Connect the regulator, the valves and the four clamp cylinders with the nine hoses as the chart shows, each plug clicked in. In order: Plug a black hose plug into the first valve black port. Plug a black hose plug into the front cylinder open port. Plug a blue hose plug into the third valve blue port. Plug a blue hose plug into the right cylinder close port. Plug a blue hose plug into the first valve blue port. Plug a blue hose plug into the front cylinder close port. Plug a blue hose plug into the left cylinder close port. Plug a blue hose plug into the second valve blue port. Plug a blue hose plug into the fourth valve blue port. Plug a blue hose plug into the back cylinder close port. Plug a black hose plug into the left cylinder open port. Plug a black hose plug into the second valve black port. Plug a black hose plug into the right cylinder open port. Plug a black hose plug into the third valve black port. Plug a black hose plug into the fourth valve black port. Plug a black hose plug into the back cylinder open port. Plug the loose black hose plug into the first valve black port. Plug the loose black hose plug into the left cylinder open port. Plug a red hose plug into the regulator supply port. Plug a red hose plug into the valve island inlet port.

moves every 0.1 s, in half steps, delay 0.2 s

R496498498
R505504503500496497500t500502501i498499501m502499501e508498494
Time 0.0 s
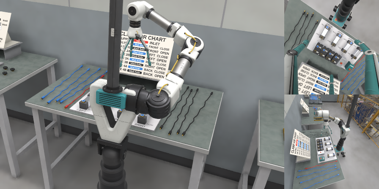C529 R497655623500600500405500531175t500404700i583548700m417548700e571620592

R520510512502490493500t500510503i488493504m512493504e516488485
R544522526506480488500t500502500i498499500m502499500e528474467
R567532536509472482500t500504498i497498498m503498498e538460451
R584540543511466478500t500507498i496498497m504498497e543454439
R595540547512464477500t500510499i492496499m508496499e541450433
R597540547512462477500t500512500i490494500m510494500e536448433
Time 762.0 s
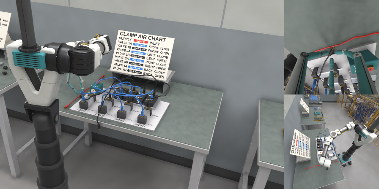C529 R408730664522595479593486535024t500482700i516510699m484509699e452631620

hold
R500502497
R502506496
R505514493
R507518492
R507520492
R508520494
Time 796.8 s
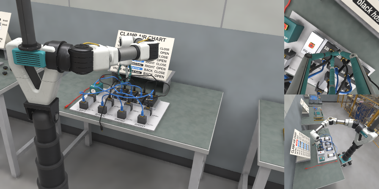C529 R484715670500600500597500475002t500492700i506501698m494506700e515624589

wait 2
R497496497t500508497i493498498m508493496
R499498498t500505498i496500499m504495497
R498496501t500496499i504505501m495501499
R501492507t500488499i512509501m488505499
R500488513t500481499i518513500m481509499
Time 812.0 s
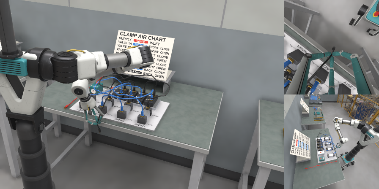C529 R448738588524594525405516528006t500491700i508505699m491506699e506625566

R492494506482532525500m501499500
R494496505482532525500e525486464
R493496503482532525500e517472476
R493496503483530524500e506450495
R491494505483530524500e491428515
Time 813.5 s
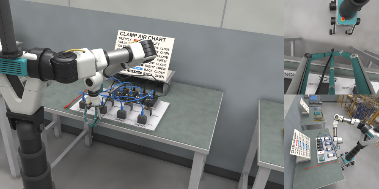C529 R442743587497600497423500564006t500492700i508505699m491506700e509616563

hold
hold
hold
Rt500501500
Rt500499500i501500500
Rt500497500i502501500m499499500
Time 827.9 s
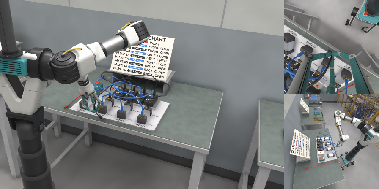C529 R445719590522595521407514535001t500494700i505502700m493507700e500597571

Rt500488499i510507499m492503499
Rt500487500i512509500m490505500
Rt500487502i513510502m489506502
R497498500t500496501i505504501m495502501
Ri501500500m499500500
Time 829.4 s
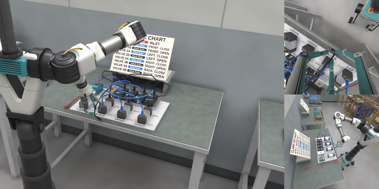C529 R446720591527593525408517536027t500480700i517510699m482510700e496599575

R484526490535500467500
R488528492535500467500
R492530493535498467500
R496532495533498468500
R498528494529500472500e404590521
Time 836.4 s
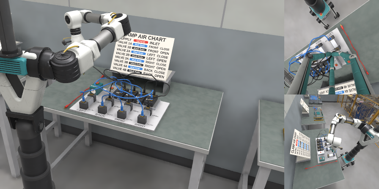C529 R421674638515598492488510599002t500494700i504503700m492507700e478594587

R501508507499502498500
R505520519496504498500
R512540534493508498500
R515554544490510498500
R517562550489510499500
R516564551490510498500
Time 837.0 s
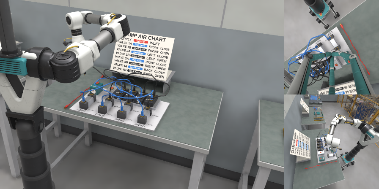C529 R422676640515598491489511599002t500494700i504503700m492507700e477596589

R514562540493508498500
R513560526495506497500
R512554511496504498500
R511550504
R510548500500502500500
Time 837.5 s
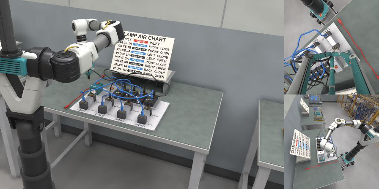C529 R426690650516597481497519598002t500494700i504503700m492507700e470605594

R512548498500502500500
R510550497
R510550497499502498500e497524503
R509542498
R506532498
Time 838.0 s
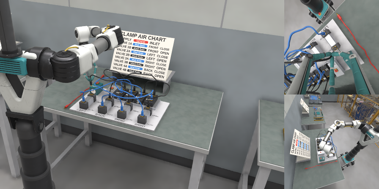C529 R429701650516597480499521598002t500494700i504503700m492507700e469611594

R503516497
hold
hold
hold
R496498498
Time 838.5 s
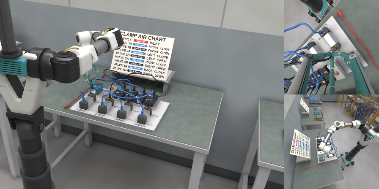C529 R430707650516596479499521598002t500494700i504503700m492507700e469614595

hold
R496498498498500501500
hold
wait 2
R500504497497500505500
R500508497493500511500
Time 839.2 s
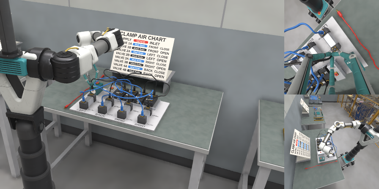C529 R430708650515596479499522598002t500494700i504503700m492507700e469614595

R500514497492500512500
R502514499493500511500
R499514498
R497510500
R496506498
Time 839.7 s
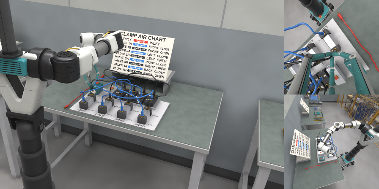C529 R430710650509596474498526597002t500494700i504503700m492507700e469617594

hold
hold
hold
R497500497
R496500495
R496502495
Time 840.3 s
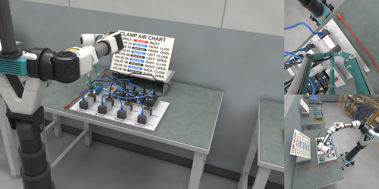C529 R430712650509596474497526596002t500494700i504503700m492507700e469619595

R497504497
R496506498
R496506498
R497508497
R499510498
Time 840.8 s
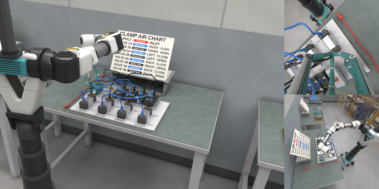C529 R430712649509596474497526597002t500494700i504503700m492507700e469619595

R500512497
R500508497
hold
hold
R501502494510500502500
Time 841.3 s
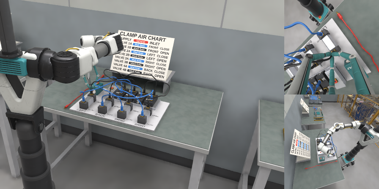C529 R430714649509596474497526596002t500494700i505503700m492507700e469620595

R502502493518500506500
R502500490526500510500
R504500489529500510500
R501500489530500512500
R501500489529500510500
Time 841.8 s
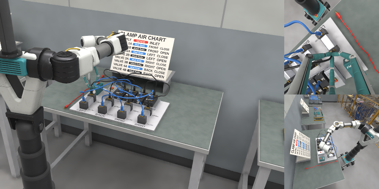C529 R430714649505599484497517599002t500494700i504503699m492507700e475619592

R498500491522500508500
hold
hold
hold
hold
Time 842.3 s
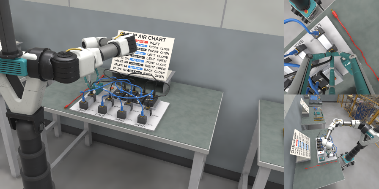C529 R430714649500600499496501600002t500494700i504503699m492507700e487617585

hold
R497502500
R496502501
R496504501
R497508500
R499512498
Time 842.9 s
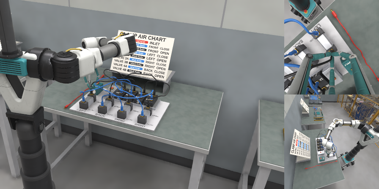C529 R430714649500600500496500600002t500494700i504503699m492507700e487617585

R499516498
hold
hold
hold
hold
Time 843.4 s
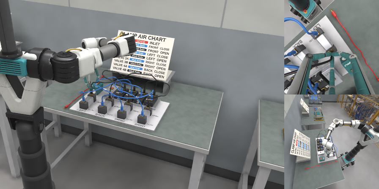C529 R430715649500600500496500600002t500494700i504504699m492507700e486617585

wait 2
R499508498
R499512498
R499514498
R499516498
R499518498
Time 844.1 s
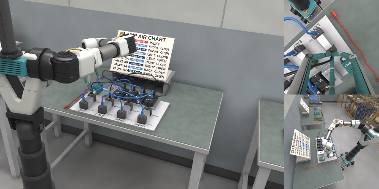C529 R430716649500600500496500600002t500494700i504504699m492507700e486618585

R499520498
hold
hold
R500512500
R500508500
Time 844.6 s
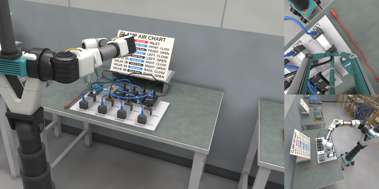C529 R430716649500600500496500600002t500494700i504503699m492507700e486618585

R502502499
R500498497
R500492497
R499490498
R499490498
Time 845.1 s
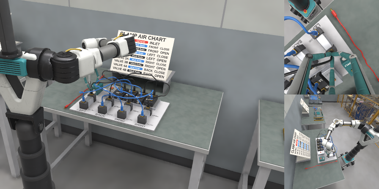C529 R430716649500600500496500600002t500494700i504503699m492507700e486618585

Ri490493496m512491496
Rt500512496i489493495m513490495
Rt500513495i487492494m514489494
Rt500514494i486491493m516489493
Rt500515494i484491493m517488493
Rt500512495i487492494m515489494
R497498497t500501497i498499497m504495496
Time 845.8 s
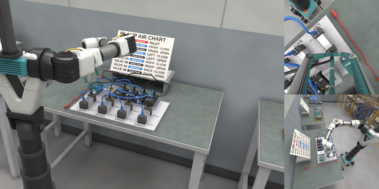C529 R430715649500600499496501600002t500494700i504503699m492507700e486617585

R496496498t500498498i502501499m501497498
R492494499t500490500i510506501m494502500
R487488503t500483501i516510501m488505501
R479488506t500481500i518510500m483509500
R472488513t500484500i515509500m485509500
R461484519
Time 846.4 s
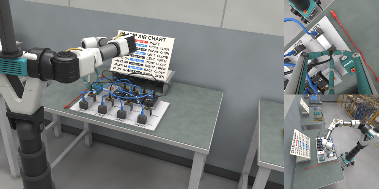C529 R429714650500600500496500600021t500482700i514508700m486508700e486617585

R454482522500502500500m497502500
R449478523500506500500e456492525
R451480519500514500500t500501500i499499500m501499500
R452480513500526500500
R457482507502538499500t500503499i497498499m503498499
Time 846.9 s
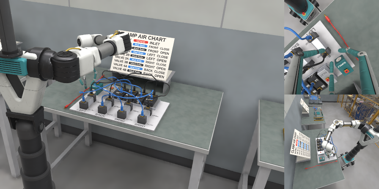C529 R421711654500600499498501600054t500467700i529517700m471517700e480616589

R458480503502546499500t500508498i491495498m509495498
R458476503502550499500t500501500i498499500m502499500
R457476501500550500500t500506500i493496499m507496499
R457478501500550500500t500499501i502501501m498501501
R460484499500550500500
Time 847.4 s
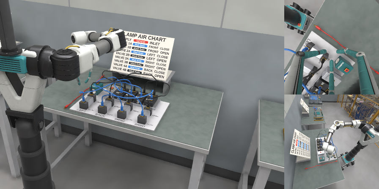C529 R413707656500600500526500597042t500471699i523513699m477513699e473614593

R468490495500552500500
R474496493500552500500
R484498493500542500500
R491498495500526500500
R495498497
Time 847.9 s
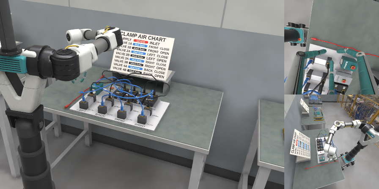C529 R406705656500600499559501581043t500472699i524514699m476514699e468613595

hold
hold
hold
R493498495500516500500t500501500
R488498494500532500500
R485498491500546500500
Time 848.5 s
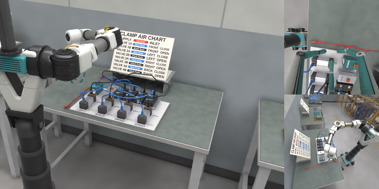C529 R405705655500600499565501576043t500472699i524514699m476514699e468613595

R482498491502550499500
R484498490502552499500t500504499i494497499m506497499
R482500491500550500500t500501500i499499500m501499500
R482500491500550500500t500503499i496498499m504498499
R481500492500550500500t500499500i500500501m500500501
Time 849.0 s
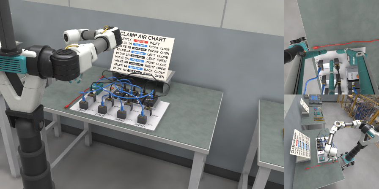C529 R403705654500600500586500551037t500475699i521512699m479512699e467612595

R482498491500552500500t500499501i501501501m499501501
R482498491500552500500t500498501i501501501m499501501
R485500491500550500500t500500501i501500500
R487500490500550500500t500501500
R487500490500550500500
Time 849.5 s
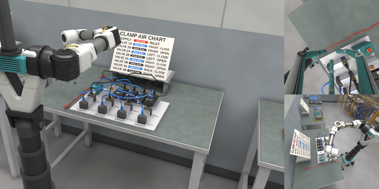C529 R400705652499600500598501517038t500474700i521513700m478513700e466612596

R484500490500552500500t500501500i499500500
R482500491502552499500t500501500
R482502491502550499500
R487502490500550500500
R490504488500550500500e498496501
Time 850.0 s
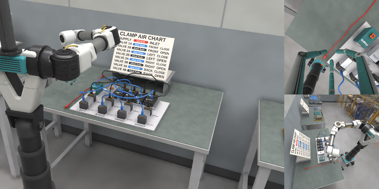C529 R397706651499600500598501481036t500475700i521512700m478513700e465612596

R493506485500550500500e500494500
R493506485500550500500m501499500
R491506486500550500500
R493508485500552500500
R494510487500552500500
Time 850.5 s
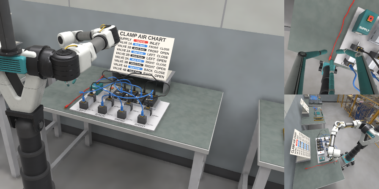C529 R395707649499600501585501448036t500475700i521512700m479512700e464611596

R494510487500550500500
R494510487500550500500
R493508485500550500500t500502499i498499499m502499499
R493508485500550500500t500501500i499499500m501500500
R494506487500550500500
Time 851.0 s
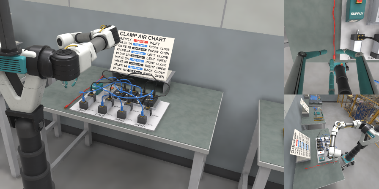C529 R395710646499600501561501421035t500475700i521512700m479512700e464611596

R494506487500552500500m499500500
R494506487499552498500
R496508485499552498500
R494508487500550500500t500501500
R494508487500550500500m501500500
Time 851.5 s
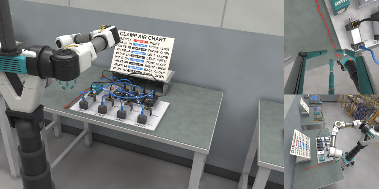C529 R394711644500600500528501404034t500476700i520511700m480511699e465611596

R494506487500550500500
R493506488500550500500
R491506486500550500500
R493508485500550500500e498496501
R493508485500550500500i499500500
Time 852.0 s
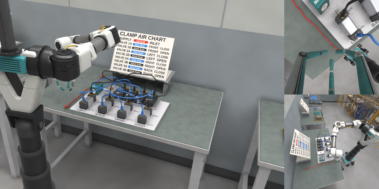C529 R393713641500600500493500400033t500477700i520511700m480511699e464612596

R496510485500552500500
R496514485500552500500
R499518486500552500500
R499518486499550498500t500501500i499499500
R497518484499550498500i500499500
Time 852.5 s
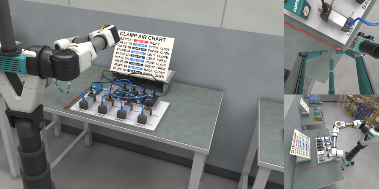C529 R392715639500600500461500408032t500477700i519511699m481511699e464611596

R496516483500550500500
R496516483500550500500
R497514484500550500500
R496514485500550500500i500501500
R496514485500550500500t500501500i499500500
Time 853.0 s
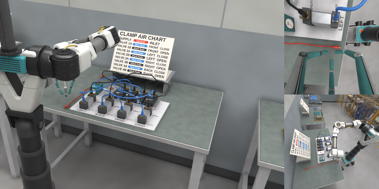C529 R392720636500600500428500430031t500478700i519510699m481511699e464612596

R496514483500552500500m501499500
R496516483500552500500
R497516484500552500500
R499518486500550500500
R499516486499550498500e494502502
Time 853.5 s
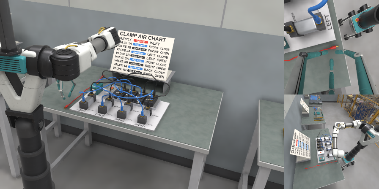C529 R392723633500600500408500461029t500479700i518510699m481510699e464613596

R497516484499550498500
R496516485500548500500
R497520487500544500500
R498520488500532500500
R499518493
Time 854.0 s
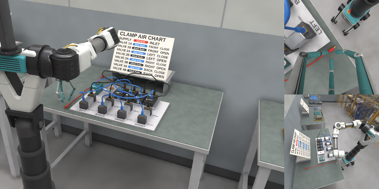C529 R392727630500600499400500495029t500479700i518510699m481510699e464614597

R499510496502508499500
R497504497
hold
R497498497500500500500
hold
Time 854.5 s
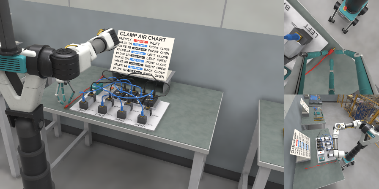C529 R392730629501600500400501507029t500479700i518510699m481510699e463616597

hold
R498504501
R498510501t500501500i499499500m501500500
R498520501t500504499i495497499m505498499
R499528498t500501500i499499500m501500500
R499532498t500503499i497498499m503498499
R497532500t500499501i502501501m499500501
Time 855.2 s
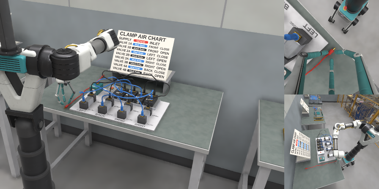C529 R392732629500600500400500507026t500481699i516509699m483510699e463617597

R496528501
R496522501
R497514500
hold
hold
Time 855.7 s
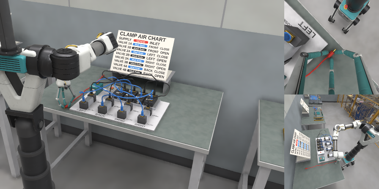C529 R392738630500600499400500507025t500481700i517509700m483510700e461621597

Rt500504499i496498499m503498499
Rt500508497i491495497m509495497
Rt500511497i487493496m512493496
Rt500504499i496497499m504498499
Rt500508498i493494497m505495498
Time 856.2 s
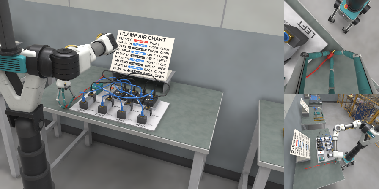C529 R392739630500600500400500507016t500485698i512508698m489507698e461622597

Rt500514495i486488494m512490495
Rt500518493i482486491m517487492
Rt500520493i482485491
Rt500519493i485486492m511488494
Rt500518494i486486493m510488495
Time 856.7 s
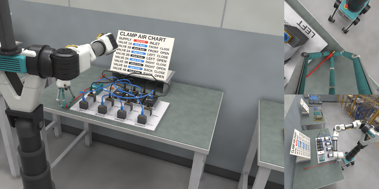C529 R392739630500600500400500507009t500486698i508507697m494506697e461622597

Ri487486493m509487495
Rt500517494i488486494
Rm508487495
Ri489486494m507488495
hold
R497496493i490486495m506488496
R495494484
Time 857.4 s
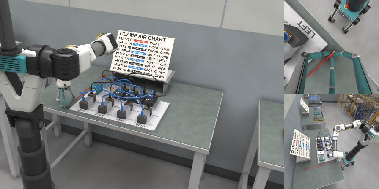C529 R392739630500600500400500507009t500486698i508506698m494505697e461622597

R488492466500498500500t500518494i491486495
R483492450500494500500m505488496
R476496432500492500500t500517495i492486495
R474498420500488500500t500516495i493487495m504488497
R474500411500488500500m503489497
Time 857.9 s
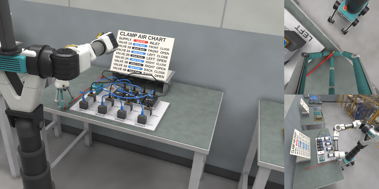C529 R390738624500600500400500505009t500486699i509506698m493505697e462621597

R476500406499486498500t500516495i494488496m502490498
R475500409499486498500i495488497m501490498
R477504418499486498500t500516494
R480514434500486500500i496489497
R484526449500486500500t500514495m501491498
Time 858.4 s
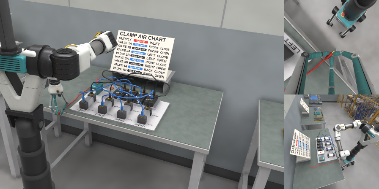C529 R385739607500600500400500496010t500485699i509505698m493504697e460619598

R488538466498486501500
R492544481499484498500t500517494
R495546494499486498500t500518493
R498544501500486500500t500518494m501490498e499540498
R500538503501490502500e508544494
